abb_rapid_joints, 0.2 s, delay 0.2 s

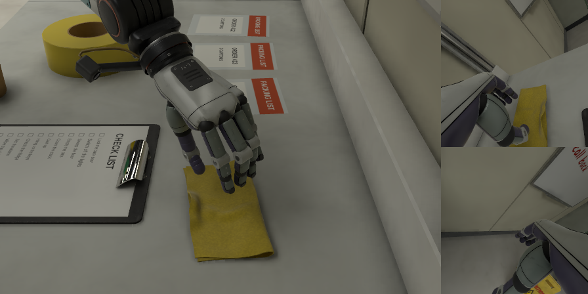R joints 112 13 -95 91 -110 81 -99, 577 77 1056, 0 0 -100, 100 0 0, 93, tips 15 -10 122, 21 103 119, 4 105 123, -13 105 119, -28 101 98. L joints 49 91 -53 97 82 -30 3, 532 526 936, 24 7 -97, -97 10 -24, 52, tips 14 -14 122, 21 -81 123, 4 -81 123, -13 -82 120, -27 -83 106. Torso joints 353. Camera 893 187 1307, -60 58 -56, 70 71 -1
T_ROB_R: MoveAbsJ [112.0,12.6,-95.0,90.9,-109.8,81.3,-99.3], vmax, fine, tool0;
T_ROB_R: g_MoveTo 93.1;
T_ROB_R: Set_thumb [14.8,-9.7,122.0];
T_ROB_R: Set_index [21.3,103.4,119.1];
T_ROB_R: Set_middle [3.9,105.1,122.9];
T_ROB_R: Set_ring [-12.6,105.4,119.5];
T_ROB_R: Set_little [-28.4,101.5,98.4];
T_ROB_L: MoveAbsJ [48.6,91.4,-53.0,96.8,82.1,-30.0,3.4], vmax, fine, tool0;
T_ROB_L: g_MoveTo 52.3;
T_ROB_L: Set_thumb [14.4,-13.9,121.8];
T_ROB_L: Set_index [21.3,-81.2,122.9];
T_ROB_L: Set_middle [3.6,-81.3,122.7];
T_ROB_L: Set_ring [-12.6,-81.6,119.6];
T_ROB_L: Set_little [-27.5,-82.7,106.1];
Set_torso [353.5];

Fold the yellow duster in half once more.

T_ROB_R: MoveAbsJ [112.0,12.5,-95.0,90.8,-109.8,81.3,-99.3], vmax, fine, tool0;
T_ROB_L: MoveAbsJ [52.3,84.6,-48.9,83.7,104.8,-47.0,-32.1], vmax, fine, tool0;
T_ROB_L: g_MoveTo 58.9;
T_ROB_L: Set_thumb [14.6,-10.4,121.8];
T_ROB_L: Set_index [21.3,-84.7,123.0];
T_ROB_L: Set_middle [3.6,-84.7,122.7];
T_ROB_L: Set_ring [-12.6,-85.3,119.6];
T_ROB_L: Set_little [-27.5,-86.4,105.0];
